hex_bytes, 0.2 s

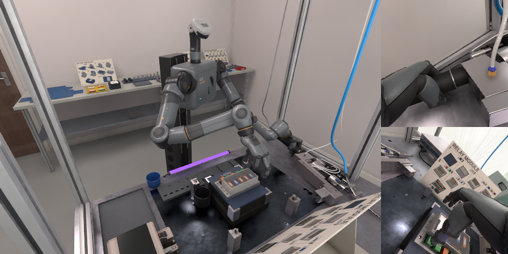R 250 517 624, -4 100 1, 53 3 -85, 88, tips 17 -6 124, 28 99 125, 6 99 124, -13 40 67. L 581 672 911, 12 99 -11, -89 6 -46, 0, tips 14 -33 121, 23 -47 123, 6 -47 121, -13 -47 120. Base. Camera 692, -1 47 88, 100 3 0

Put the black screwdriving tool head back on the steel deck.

7FC7F87FF8008008001558008008008008008008008008008008008007FE8028508348017FEFFF7F98208117FD7EE809800800800800800800800800800
